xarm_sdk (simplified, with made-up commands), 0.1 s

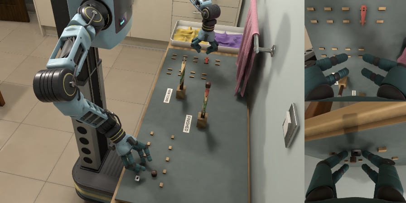R 312 -389 39, 69 -13 -71, 19 98 0, 31, tips 18 -24 131, 19 24 131, -19 24 131, -19 -24 131. L 423 302 136, -4 -1 -100, 100 5 -4, 27, tips 19 21 109, 19 -22 109, -19 -21 110, -19 21 109. Base. Camera 527 -1064 976, -20 73 -66, 96 27 2
right.set_servo_cartesian([311.7, -388.7, 38.9, 179.9, 44.9, 169.1])
right.set_gripper_position(236)
right.move_thumb(18.5, -23.8, 131.0)
right.move_index(18.6, 23.5, 130.9)
right.move_middle(-18.6, 23.9, 131.0)
right.move_ring(-18.6, -24.1, 130.8)
left.set_servo_cartesian([423.1, 301.9, 136.0, -177.8, 0.2, 92.9])
left.set_gripper_position(203)
left.move_thumb(18.6, 21.2, 108.8)
left.move_index(18.6, -21.7, 108.9)
left.move_middle(-18.6, -21.5, 109.7)
left.move_ring(-18.6, 21.1, 109.3)
base.move(0.0, 0.0, 0.0)

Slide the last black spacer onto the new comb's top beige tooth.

right.set_servo_cartesian([311.8, -388.9, 38.7, 179.8, 44.9, 169.1])
right.move_thumb(18.5, -24.1, 131.2)
right.move_index(18.6, 23.7, 130.9)
right.move_middle(-18.6, 24.0, 130.9)
right.move_ring(-18.6, -24.4, 130.7)
left.set_servo_cartesian([432.4, 345.2, 106.7, -179.2, -0.1, 92.9])
left.set_gripper_position(204)
left.move_thumb(18.6, 21.3, 108.8)
left.move_index(18.6, -21.3, 109.5)
left.move_middle(-18.6, -21.5, 109.6)
left.move_ring(-18.6, 21.2, 109.2)
base.move(-0.2, -0.1, 0.0)
